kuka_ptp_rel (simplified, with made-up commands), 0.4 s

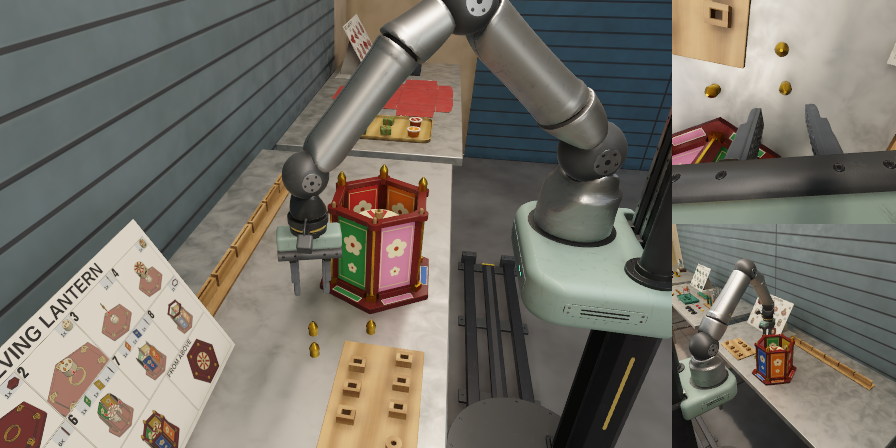R joints -18 41 10 99 -7 41 -75, 520 238 936, -2 3 -100, 96 28 -2, 42. Torso joints 595. Base. Camera 323 952 1514, 18 -84 -52, -98 -20 0

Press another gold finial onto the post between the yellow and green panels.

PTP_REL {A1 -1.99, A2 4.77, A3 -1.97, A4 -0.61, A5 -1.53, A6 -4.56, A7 3.02}
